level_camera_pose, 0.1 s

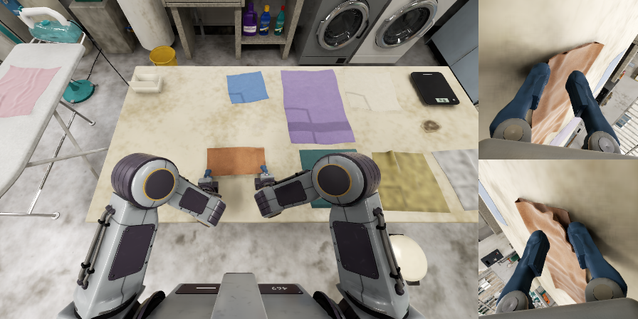R 99 631 191, -4 65 76, 3 76 -65, 20. L -125 630 174, -4 64 76, -3 -77 64, 17. Base. Head 0 69. Camera 1478, 0 93 36, 100 0 0
R525658298496565576503576435020 L469657294496564576497423564017 B500500500 E500500

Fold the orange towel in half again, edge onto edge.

R525653293497572569503569428029 L469653290495572569497430572030
